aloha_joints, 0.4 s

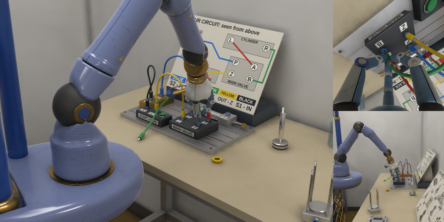R joints 1 34 25 111 -9 18 -21, 538 208 93, 27 28 -92, 65 66 39, 9, tips 0 -12 146, 12 6 146, -10 6 146. Torso joints 581. Base. Camera -268 -1024 731, 44 80 -40, 87 -49 0
[0.023, 0.593, 0.431, 1.934, -0.149, 0.310, -0.362, 0.06, 0.000, -0.012, 0.146, 0.012, 0.006, 0.146, -0.010, 0.006, 0.146, 0.581, 0.000, 0.000, 0.000]

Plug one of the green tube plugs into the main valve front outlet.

[0.015, 0.603, 0.423, 1.938, -0.153, 0.294, -0.358, 0.00, 0.000, 0.003, 0.138, -0.007, -0.004, 0.134, 0.009, -0.005, 0.133, 0.581, 0.000, 0.000, 0.000]
